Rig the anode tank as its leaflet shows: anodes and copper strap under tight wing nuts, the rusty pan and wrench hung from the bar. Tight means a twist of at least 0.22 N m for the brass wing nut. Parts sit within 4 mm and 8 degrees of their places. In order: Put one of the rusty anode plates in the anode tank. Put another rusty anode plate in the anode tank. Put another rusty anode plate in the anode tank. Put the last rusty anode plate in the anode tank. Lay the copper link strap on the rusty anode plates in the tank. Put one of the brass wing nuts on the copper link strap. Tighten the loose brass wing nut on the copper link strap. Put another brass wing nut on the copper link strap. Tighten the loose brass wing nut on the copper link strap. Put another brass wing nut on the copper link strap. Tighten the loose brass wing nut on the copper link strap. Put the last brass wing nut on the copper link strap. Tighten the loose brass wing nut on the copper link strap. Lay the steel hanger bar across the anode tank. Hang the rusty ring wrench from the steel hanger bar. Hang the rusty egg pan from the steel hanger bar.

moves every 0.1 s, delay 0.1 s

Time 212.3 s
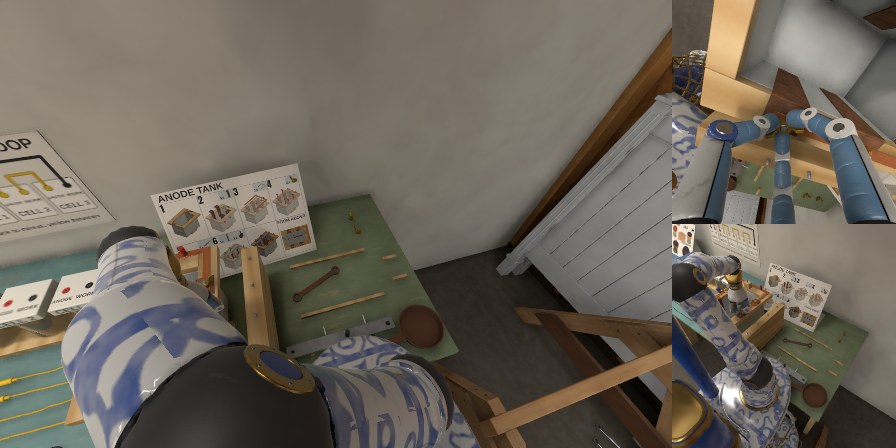C548 R434635304494600501500499600012t500486645i514503645m488505645e486545250

R499499502501554501500
R500499503500535501500i489500496m511497495e490511487
hold
R500499502500502500500
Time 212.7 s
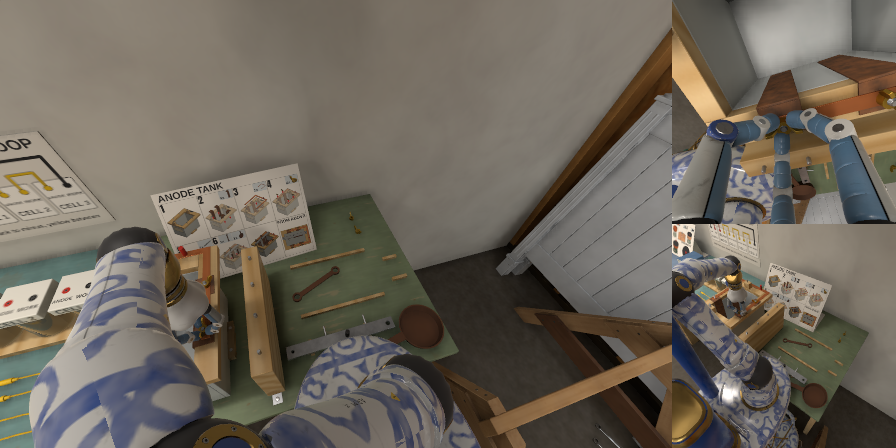C548 R434635303495600504550499587012t500486645i513504646m487505645e482550244

hold
Rt500505498i493499497m509497496
Rt500502499i497500499m503499499
R501499503500497500500t500499500i501500500m499500500
R501499502500490500500t500499500i501501500m499501500
